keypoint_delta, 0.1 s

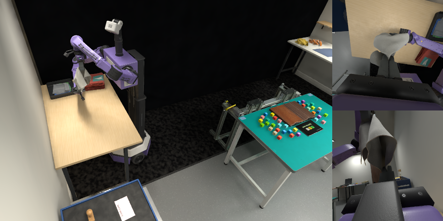R -610 1087 1460, 36 -58 -73, -90 0 -44, 2. L -561 894 1465, 0 100 1, -45 -1 89, 6. Base. Camera 2219, 5 65 76, 100 -8 0

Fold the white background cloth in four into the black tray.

R493474516506539478514538482 L507503488503500493498500504
